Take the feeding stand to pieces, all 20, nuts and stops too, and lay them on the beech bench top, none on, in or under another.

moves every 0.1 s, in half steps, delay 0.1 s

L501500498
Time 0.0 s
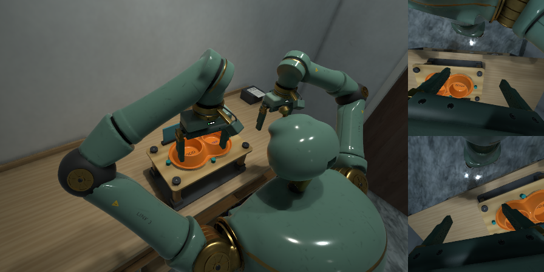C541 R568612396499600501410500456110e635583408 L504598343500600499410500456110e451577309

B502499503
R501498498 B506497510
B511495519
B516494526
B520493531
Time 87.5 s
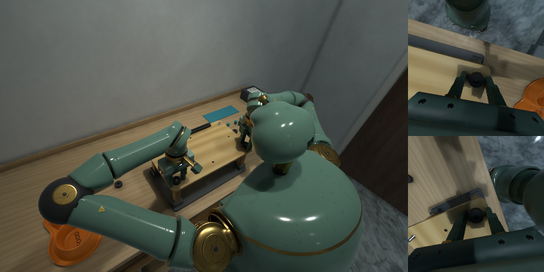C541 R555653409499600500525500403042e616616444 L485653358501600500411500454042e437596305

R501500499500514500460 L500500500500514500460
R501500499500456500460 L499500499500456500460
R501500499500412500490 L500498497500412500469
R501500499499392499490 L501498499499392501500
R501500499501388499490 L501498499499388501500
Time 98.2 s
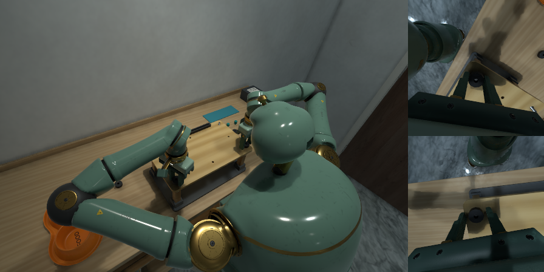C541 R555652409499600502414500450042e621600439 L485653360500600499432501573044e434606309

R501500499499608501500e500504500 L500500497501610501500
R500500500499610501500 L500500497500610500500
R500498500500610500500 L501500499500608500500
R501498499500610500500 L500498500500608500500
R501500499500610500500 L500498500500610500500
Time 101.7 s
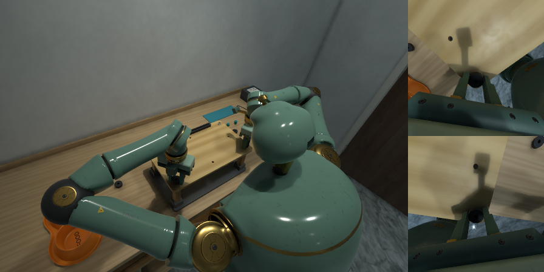C541 R555652409502600500533500594030e619605441 L486652358500600500599500488030e436600307

R501498499501392501500 L501498499501390499500e499506499
R501498499501390501500 L501498499500390500500
R500498500500390500500 L503498500500390500500
R500498500500390500500 L501498501500390500500
R500498500500390500500 L500498500501390499500
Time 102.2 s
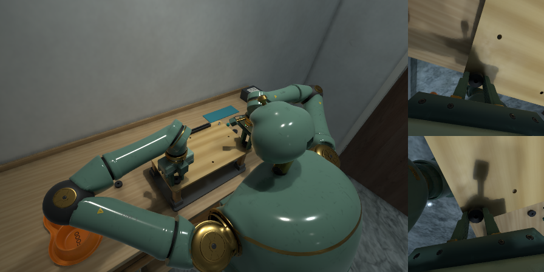C541 R555652409501600501435500576030e620603440 L486652359499600500560501580030e435602307

R501498499500390500500e507486496 L501498499503390500500
R501498499500390500500 L501498499501390501500
R501498499500392500500 L501498501500392500500e497506503
R500498500500390500500 L501498501501390499500
R500498500500390500500 L500500500500390500500
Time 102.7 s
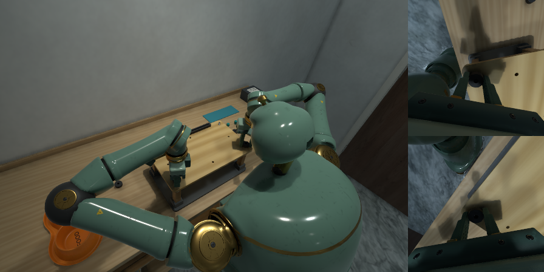C541 R555652409499600501401500483030e621600439 L485652359499600500462500592030e434605308

R501498499500390500500 L500500500500390500500
R501500499500398500500 L501498499500398500500
R501496499500436500500 L501494499500436500500
R500492500 L501492499
hold
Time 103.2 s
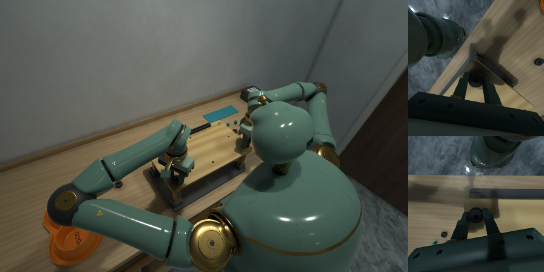C541 R555651409499600501436500424030e621599439 L485651359500600499411500546030e434607309

hold
hold
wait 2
R501480499 L497476497500502500500
R506462503500502500500 L490456493500510500500
R527464524500514500500 L467464479500532500500
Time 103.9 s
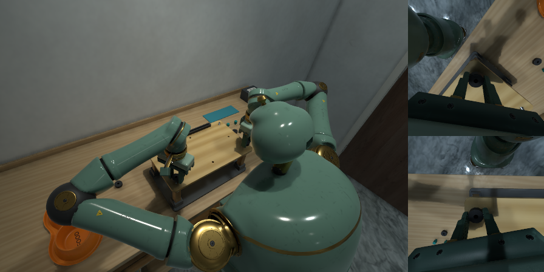C541 R556647409499600501435499424030e622597438 L484647359500600499413500549030e434605308

R549476545500526500500 L440484467500556500500
R561490557501532499500 L425496460500570500500
R567502563501534499500 L418502456500576503500e502506404
R570506566501536499500e580526472 L416506454500580503500
R573506566501538499500 L418506456500580503500
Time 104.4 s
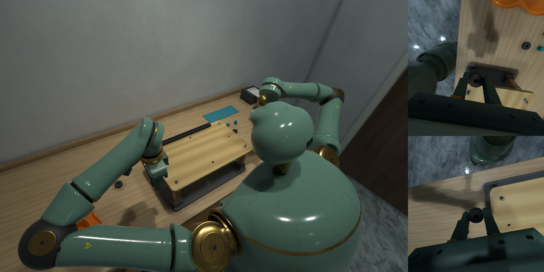C541 R571645424498600500416499446030e643603432 L464645349500600500460500591030e434607284

R573510566501540499500 L420510456500578503500
R570516566500540497500 L425514457499578501500
R563534562500542497500 L433526462497578503500
R554554553501546499500 L443540469500578503500
R541574538503546497500 L457556478500580503500
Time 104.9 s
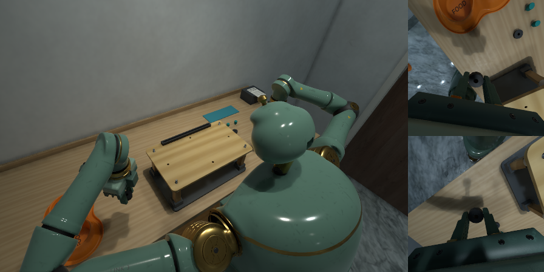C541 R589652441499600500402499482030e658614425 L446651338500600501532499595030e437614268

R524586521501542499500 L470570482500580503500
R510594510501538499500 L483586489500578503500
R504594501500534500500 L493596496500576500500
R503592500501532501500 L499598499500576500500
R501586499501530501500 L500592500501570501500
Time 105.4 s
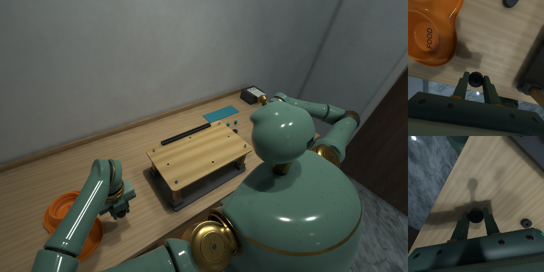C541 R592677444501600501401500517030e661622423 L442675335500600500587500549030e438622263

R500566497501518501500 L500574500503546500500
R500544497 L500556500503524500500
R501532499 L501542499
R501524499 L501532499500502500500
R501514499 L501516499
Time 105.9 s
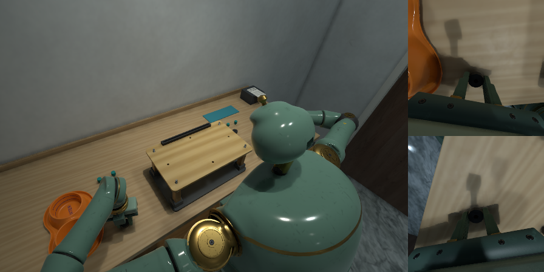C541 R592690444500600501403500525030e661624423 L442690335500600501596500527030e438625263

R500504500500500500516 L500504500500500500516
hold
hold
hold
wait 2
R501474499 L503474500
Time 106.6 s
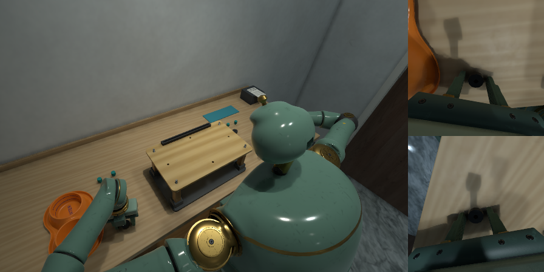C541 R592691444500600501403500525046e661625423 L442691335500600501596500527046e438625263

R500446497500502500500 L503448500500504500500
R500424497500512500500 L501426499500522500500
R501410499500524500500 L500410497500540500500e500480500
R501402499499528499500 L500404497499548501500e499476504
R500400497499530499503e493486507 L503402500499552501503e499472510
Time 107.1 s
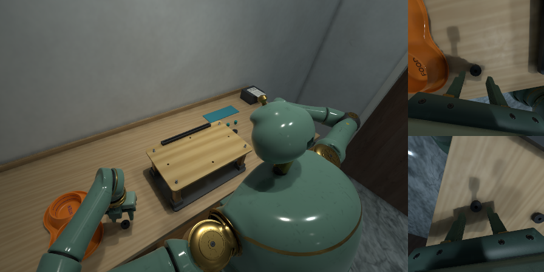C541 R592672443500600502407499536046e662621422 L442673335500600501600500507046e438621262

R491402494500532500500 L507404507499556499500e496466518
R479410490499534499519e475454517 L514408514499558499518e496478516
R455428481499534499500 L533426532499558499500e489454545
R433448471500534500518 L550450552497558500518e488438567
R419478463500530500500 L560474567499552501500
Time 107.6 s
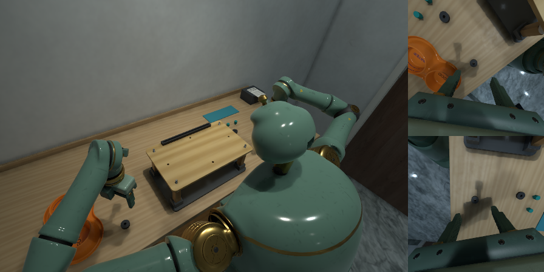C541 R585649440501600501422500562080e653610428 L447650340500600501590500456080e436609272

R413496460500526500518 L564494572500546500518
R409500456500522500500 L566502570501542499500
R412502456499520501509 L566502567501538499508
R428502465500518503500 L554502556501532499500
R449502478500514503500 L540502542501524499500
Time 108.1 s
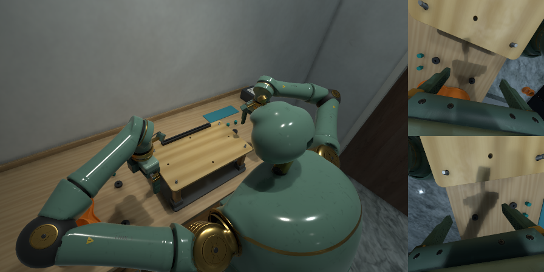C541 R562648430502600501438500578110e631603437 L464648358499600500565500424110e435601295

R472500486 L523502522501512499500
hold
R500500497499500501500
hold
hold
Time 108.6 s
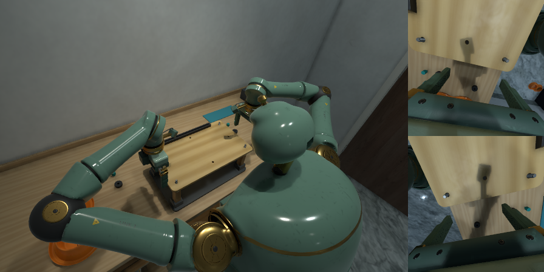C541 R557648427501600501442500581110e628603438 L468649362500600500559500419110e435600298

hold
R499520499 L501518501
R497538497 L503538503500502500500
R491538494 L509538506
R489526492 L511526508
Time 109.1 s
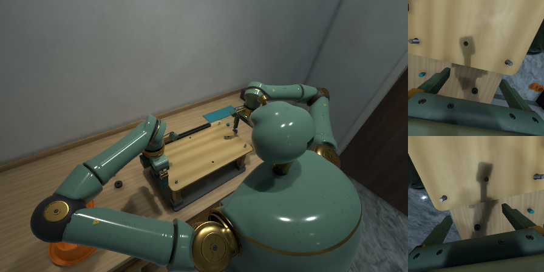C541 R556655427501600501442500581110e627606440 L468655363500600500558500419110e434603300

R491512492 L510512504
hold
R501500499
hold
L500500500
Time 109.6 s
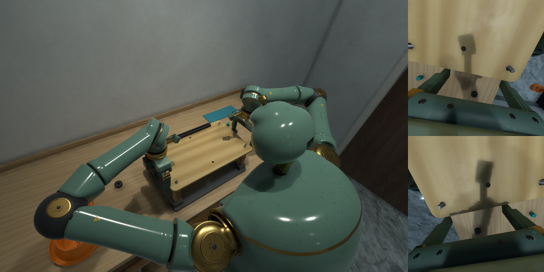C541 R554656426501600501442500581110e626607440 L470657363500600501558500419110e434604301

hold
L499500499
L500500500
L500500500
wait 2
R499498499 L501500501
R496498496 L506500503
R493498493 L507498504
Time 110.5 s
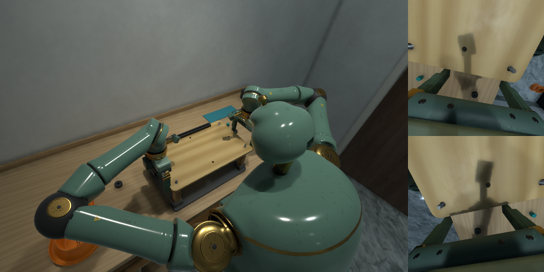C541 R554656426501600501442500581110e625607440 L470657364500600500558500419110e434604301

R491500492 L510498504
L511498506
hold
R491492492 L509492506
R491480492 L509480506
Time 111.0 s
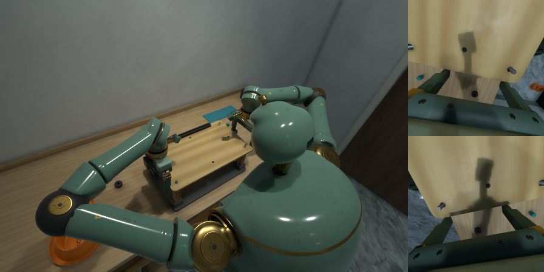C541 R554656426503600501442500581110e624606440 L470657364499600499558500419110e434603302

R493470493 L509468506
R493464493 L511462506
R493464493 L511464506
R490464493 L509466506
R490472493 L509474506
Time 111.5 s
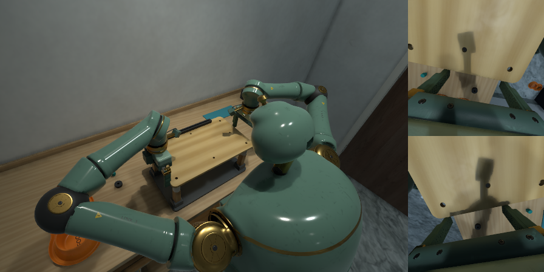C541 R554648426503600501442501581110e624602439 L470649364499600499558500419110e435599302

L509484506
hold
hold
hold
R482494504 L500494517
R468494527 L486494540
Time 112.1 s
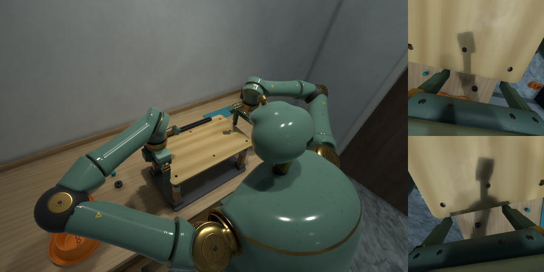C541 R554647426503600501442501581110e623601439 L469648364499600499558500419110e436599302

R451496550 L469496563
R437496567 L456496580
R431494576 L450496588
R430494577 L447496591
R430494577 L450494591504500499500
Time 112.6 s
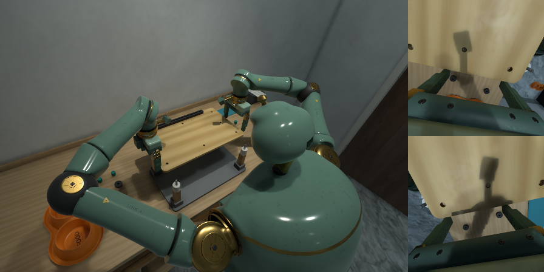C541 R541647444503600500442502581110e611600440 L457648382500600498558499419110e438598316

R430496577 L450494591
R430494577 L450494591
R427494577 L450494591
R430502574 L453502591
R431514570 L457516587
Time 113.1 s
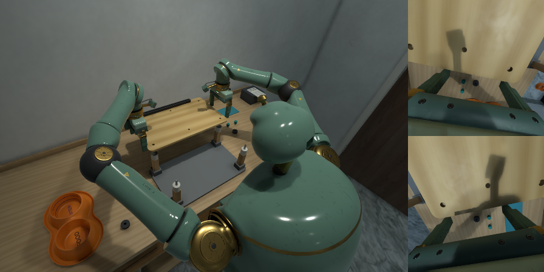C541 R525647467503600500442502581110e587600438 L440648405500600498558499419110e448599338

R445540550 L471542567
R463572520 L492572540
R479592499 L507592518
R486598489 L514598511
R486598486 L518598510
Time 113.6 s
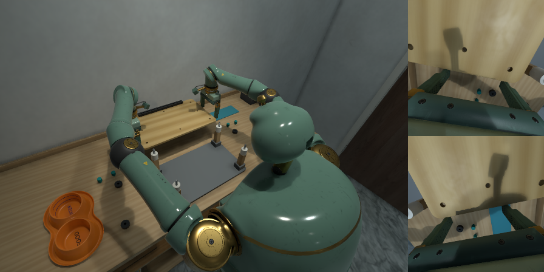C541 R517665478503600501442501581110e577613437 L432666416499600499558499419110e452612348

R486596486 L518594510
R484580485 L520580508
R484558485 L520558508
R484538485 L520538508
R484526485 L520526508
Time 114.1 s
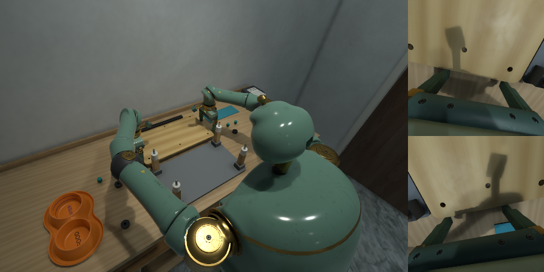C541 R517688478504600502442501581110e577624438 L432689416499600498558500419110e451624348

R484514485 L518514510
L518502510
hold
hold
R493500490 L509500503
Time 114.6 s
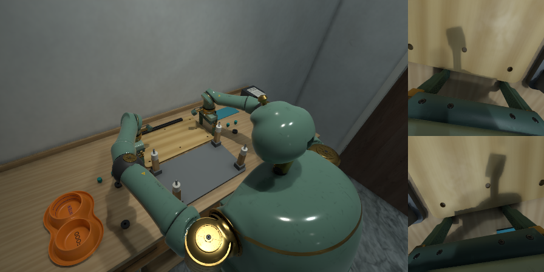C541 R517691478503600502442500581110e576626438 L433692416498600499558500419110e451625348

R503496497 L499498496
R510482504 L491482492
R516462510 L484462487
R513434507 L490432490
R507410504 L496410493
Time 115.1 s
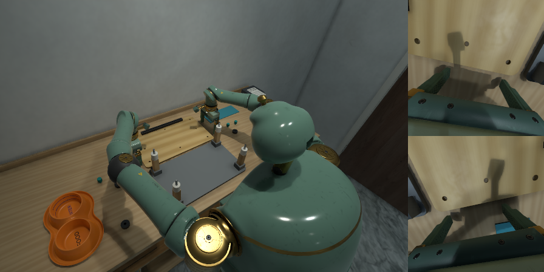C541 R519683479501600501442500581110e580621440 L430684414500600500558500419110e449620345

R504398501 L500398497
R504398496500500500497 L503398497500500500497
R506398491 L507396496500500500507
R507402482500500500485 L517400489500500500486
R511416457 L537414474
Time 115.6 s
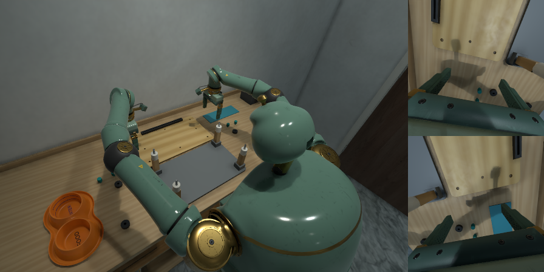C541 R520656478501600501442500581092e581606438 L432656413500600501558501419098e450605344

R516434435500500500481 L555434461499500499475
R522458418 L570458451
R526480405499500499481 L579482446500500500481
R526494402 L583496444
R525500406499500499494 L582500445499500499494
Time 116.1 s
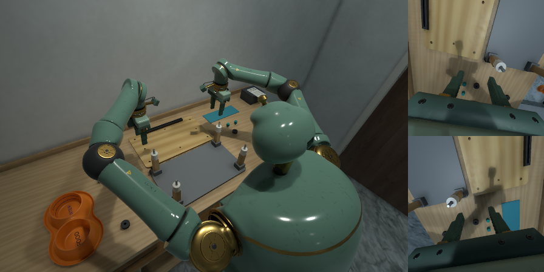C541 R526646456501600502441499581054e597598439 L450647400500600501558501419054e444597329

R519512429 L560512458
R512520456 L537522474
R504518479 L517518489
L507506496
R500500497499500501500
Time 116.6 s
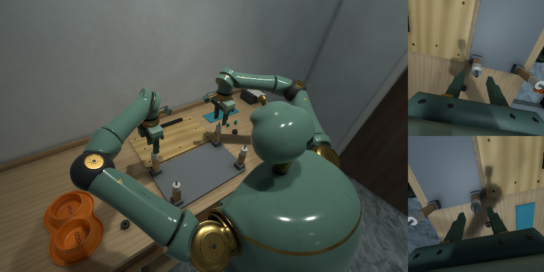C541 R529649445501600501441500581048e601600440 L459650394500600500558500419048e442598325

R501498499
hold
R501502499 L500502500
R500516497 L500516500
R500530497 L500532500
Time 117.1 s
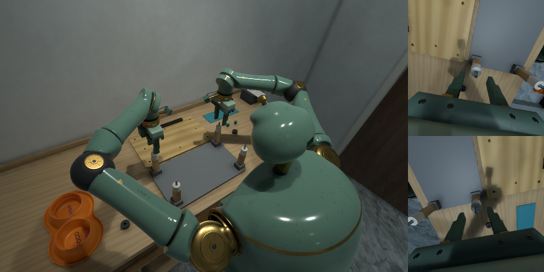C541 R529651445501600501441500581048e601601440 L460651394501600500558500419048e441599325

R500540500 L500540500
R503542500 L500542500
R503540500 L500538500
R501534499 L501532499
R499518499 L501520499
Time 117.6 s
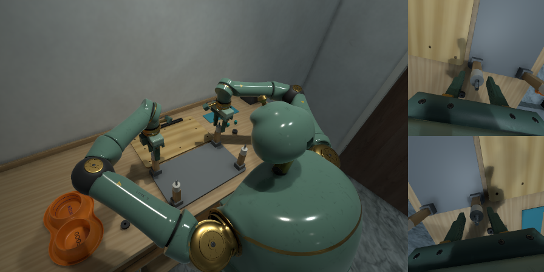C541 R529662445501600501441500581048e602606442 L459662394501600500558500419048e440604325

hold
hold
R501498499500500500460 L501496499500498500460
R501500499500500500460 L500498500500498500460
R500500500500500500461 L500498500500500500460
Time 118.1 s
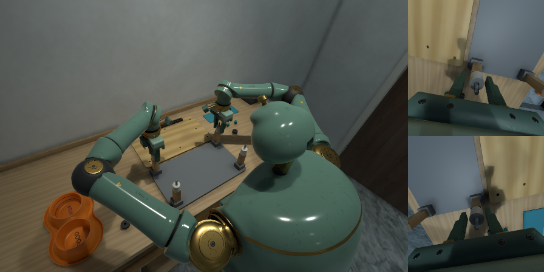C541 R529662445501600501442500581027e602607442 L459663394501600500559500419027e440605326

L501500499500500500490
L501500499500500500490
L501500499500500500490
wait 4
R501472499 L500472500
R501444499 L500444500
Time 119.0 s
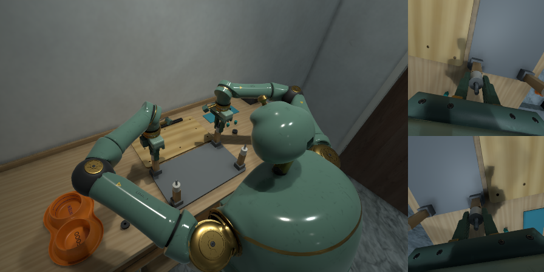C541 R529662445501600501441500581027e602606442 L459662394501600500559500419027e440604325

R501424499 L500424497
R503422508 L492422500
R513444544 L456442502
R523474579 L418472504
R526498599 L397498502
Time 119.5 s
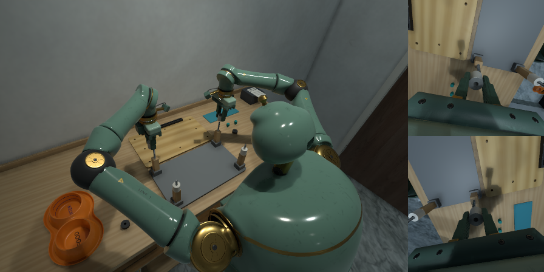C541 R531645452501600501441500581027e602598439 L453645395501600500559500419027e442596324

R528518597 L397520502501502501500
R526550579 L417552499
R519578555 L445580499
R510598530 L472600500
R503606511 L490608499
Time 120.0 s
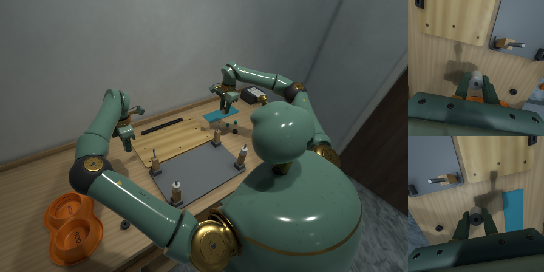C541 R537657472501600500442500581027e603606442 L431658395501600500558500419027e439605324

R501608501 L499608499
R501604499 L501602499
R500584497 L503582500
R501562496 L501562499
R501544496 L501542499
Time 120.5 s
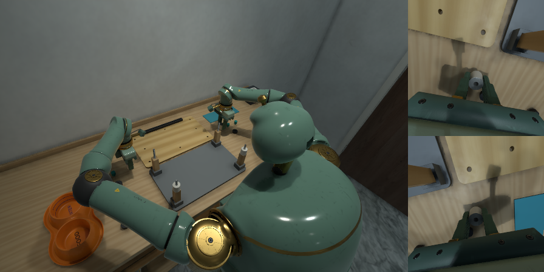C541 R537684473501600500442500581027e603619444 L431685396501600500558500419027e437618325

R500532497 L501530499
R500516500 L501516499
R501504499500500500517 L501504499500500500517
hold
L500500500
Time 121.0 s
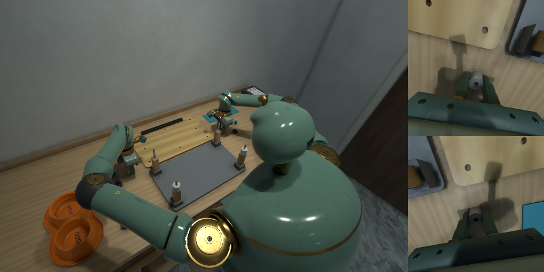C541 R537690473501600501442500581027e603622444 L431690395501600500558500418043e437620325

hold
hold
hold
hold
hold
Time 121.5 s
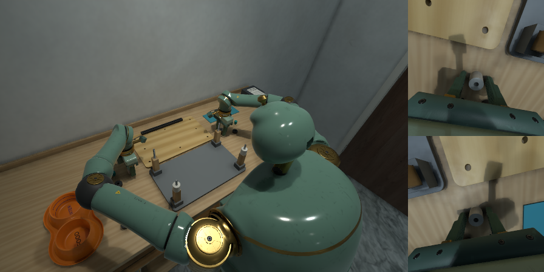C541 R537690473501600501442500581044e603622444 L431690395501600500558500418044e437620325

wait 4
L501498499
hold
L501498499
hold
hold
R501472499 L501472499
R501442499 L501442499
R501416499 L501416499
R501402499 L503404497
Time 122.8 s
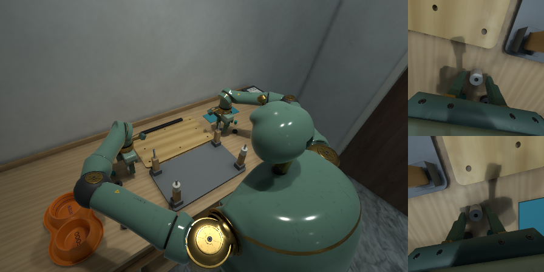C541 R537682473501600501441500581044e604616444 L431682395501600501558500419044e437615324

R501396499 L504398499
R503396494 L507396496
R507402476 L520400486
R512412456500500500504 L537410474500500500504
R521434433 L556432460
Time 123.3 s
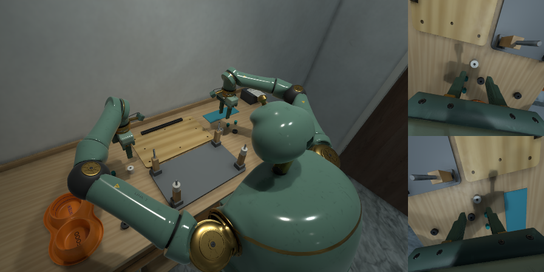C541 R538654469501600501441500581044e606602441 L434655393501600501558500418044e439600320

R525458415 L573456448
R527480404 L583480441
R530494398 L587494440
R533500398e538508498 L589500438499498499500
R532500399e530508498 L589500438
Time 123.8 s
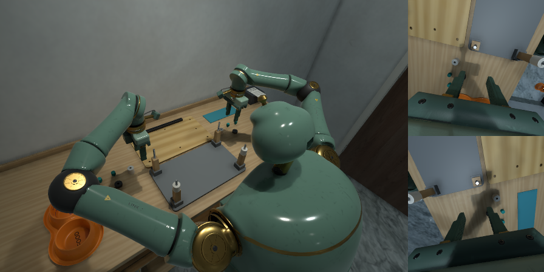C541 R545646445500600502441499581048e618599439 L454647379500600501558501419048e437597308

R530502398e518506498 L590502440
R529502396e514506500 L589502438
R530502398 L589502438
R530504404 L583504441
R523512425 L563512456
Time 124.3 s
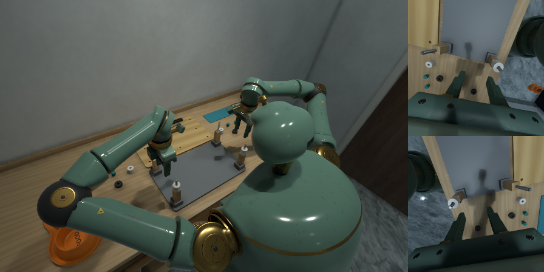C541 R552647418500600502441499581048e622600439 L478647363500600501559501419048e436597304

R514518449 L542518471
R505514474 L521514487
hold
R501500499499500499500
hold
